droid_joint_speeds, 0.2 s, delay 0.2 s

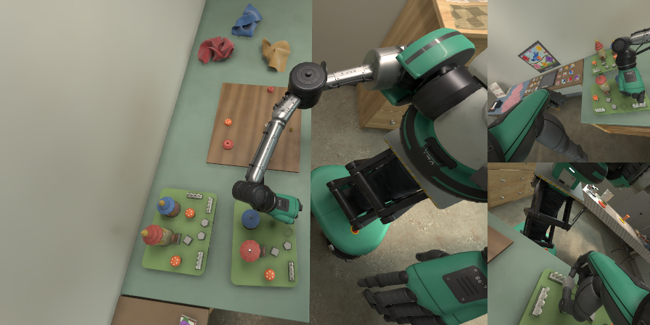R joints 96 21 -91 64 123 -95 -104, 510 -56 91, 0 -1 -100, -85 53 0, 9, tips 18 30 107, 18 63 108, 6 45 63, -10 43 56, -22 42 51. L joints 99 47 -45 123 75 -115 62, 439 153 361, 0 0 -100, -100 0 0, 96, tips 15 12 123, 21 -106 124, 4 -106 125, -13 -107 122, -28 -104 102. Torso joints 187. Base. Camera 655 30 797, -12 -37 -92, -92 39 -3

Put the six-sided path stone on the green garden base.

[-0.17, -0.46, -0.06, -0.54, -0.14, -0.01, -0.30, 1.00, 0.000, 0.000, 0.000, 0.000, 0.000, 0.000, 0.000, 0.000, 0.000, 0.000, 0.000, 0.000, 0.000, 0.000, 0.000, 0.01, -0.01, 0.00, 0.00, 0.00, -0.01, 0.01, 0.00, 0.000, 0.000, 0.000, 0.000, 0.000, 0.000, 0.000, 0.000, 0.000, 0.000, 0.000, 0.000, 0.000, 0.000, 0.000, 0.000, 0.000, 0.000, 0.00]
